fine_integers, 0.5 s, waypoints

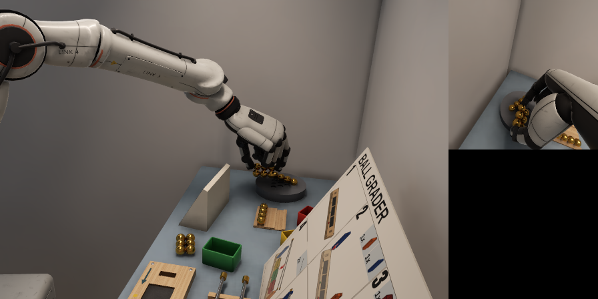R 675 416 73, 13 29 -95, 95 -30 4, 33, tips 21 29 177, 21 104 178, 9 64 89, -14 61 80, -31 60 72. Base. Camera 491 -522 484, 7 93 -37, 100 -7 3
67504,41591,7337,-23701,-17596,-4275,3313,2076,2945,17659,2100,10379,17780,923,6397,8916,-1408,6105,7950,-3128,5969,7211,0,0,0

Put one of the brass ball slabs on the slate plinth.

70657,40526,7801,-25470,-12948,-6739,1801,2225,5151,17150,2367,8230,17304,925,6406,8919,-1427,6143,7927,-3077,5966,7207,10,10,0
